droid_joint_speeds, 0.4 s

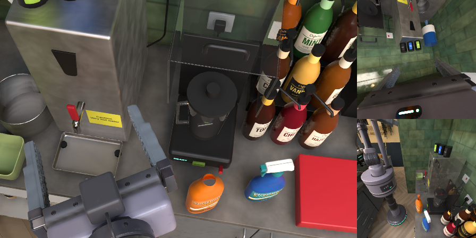R joints 21 -31 118 27 120 47, 250 173 853, 23 90 -37, -97 24 -4, 110. Torso joints 484. Camera 207 -32 1303, 29 33 -90, 81 -59 4

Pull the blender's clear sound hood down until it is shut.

[-0.31, 0.17, 0.04, -0.16, -0.78, 0.23, 0.00, 0.000]
